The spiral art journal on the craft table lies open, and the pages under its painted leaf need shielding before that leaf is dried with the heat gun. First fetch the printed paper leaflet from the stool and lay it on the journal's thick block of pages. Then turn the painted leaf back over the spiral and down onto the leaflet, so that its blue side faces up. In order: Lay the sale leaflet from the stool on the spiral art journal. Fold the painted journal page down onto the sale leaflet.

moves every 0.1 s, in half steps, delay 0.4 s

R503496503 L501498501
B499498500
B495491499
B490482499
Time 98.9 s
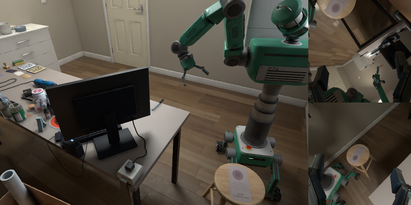C534 R555629495540563433410540483116e589536508 L682651412424557532442464427116e756560445

L497494506 B485472499
B481464498
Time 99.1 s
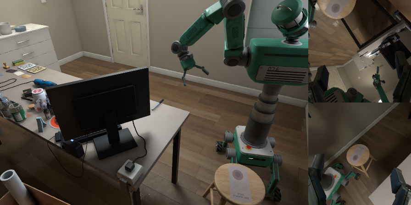C534 R555629495541563433410540483116e590536508 L682651412424557532442464427116e756560445

B477457497
R492502503 B473451497
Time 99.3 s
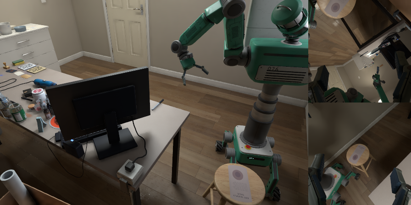C534 R554628496540563433410540483116e588536509 L681651413424557532442464427116e755560446

B470446497
B469443497
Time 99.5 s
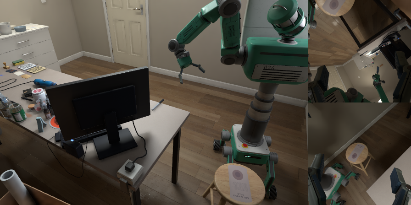C534 R549628501540563433410539483116e583536513 L675651418424557532442464427116e750560450

B468441497
B467440496
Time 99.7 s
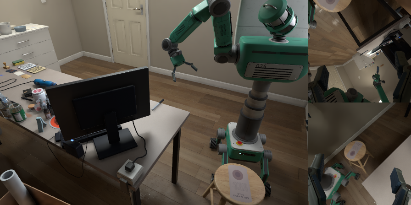C534 R539629509540563433410540484116e574536520 L665651425425557532442464427116e741559456

L501498501 B466440496
B468442496
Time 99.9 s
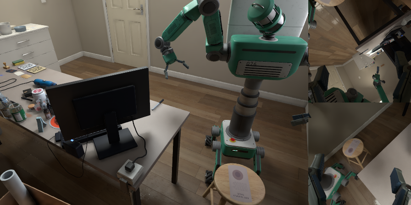C534 R528629518540563433410540484116e564536529 L654651434425557533441464427116e731559464

B470445497
B472449497
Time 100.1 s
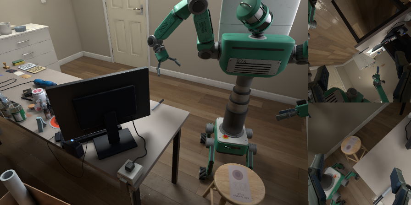C534 R517629528539563433410540485116e554536538 L642651443425557533441464428116e720559473

B476455497
B480462497
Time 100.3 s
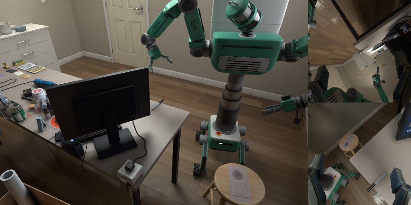C534 R505629539539563432410540485116e543536549 L630651453425557533440464428116e708560483

B484470498
B488479499
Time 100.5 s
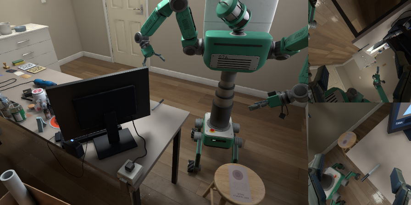C534 R494629548539562432410540485116e532536558 L619651462425558534440464428116e697560491

B493488499
hold
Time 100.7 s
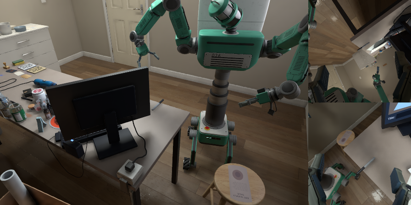C534 R486629556539562432410540486116e524536566 L610651469426558534440464429116e689560498

hold
hold
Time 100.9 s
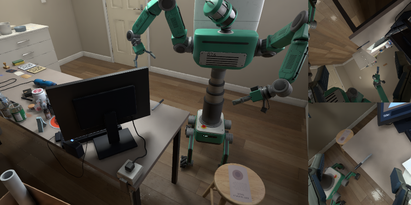C534 R481629560538562432410540486116e519536571 L605651473426558534440464429116e683560503

hold
hold
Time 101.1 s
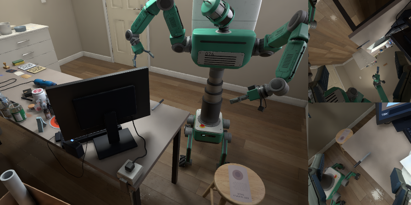C534 R479629562538562432410540486116e517535574 L603651475426558534439464429116e681560505

hold
hold
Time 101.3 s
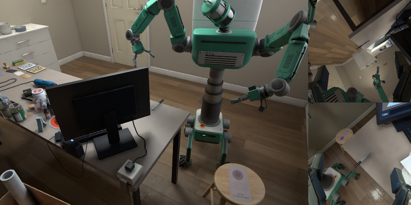C534 R481629562538563432409540486116e517535574 L604651475426557534440464429116e681560505

hold
hold
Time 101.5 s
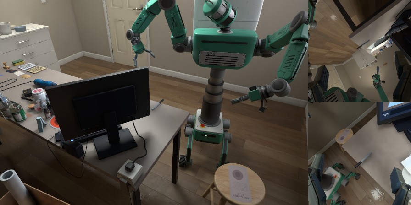C534 R481628562538563432409540486116e516536574 L605651475425557534440464429116e680560505

hold
L501500501
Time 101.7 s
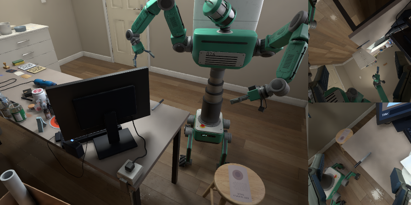C534 R480629562538563432409540486116e515536574 L604651475426557534439464429116e680560505

L500512503499500499500
L499528504498500496500e499520486
L497546506497498495500e503530479
L497560506495498493500e504538474
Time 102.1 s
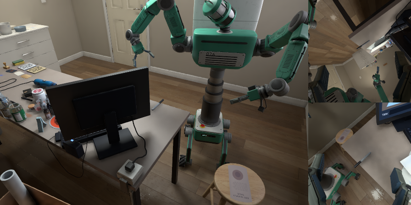C534 R480629562538563432409540486116e515536574 L604651475426557534439464429116e680560505

L496576510494498492500e503548470
L494590513492496491500e504558466
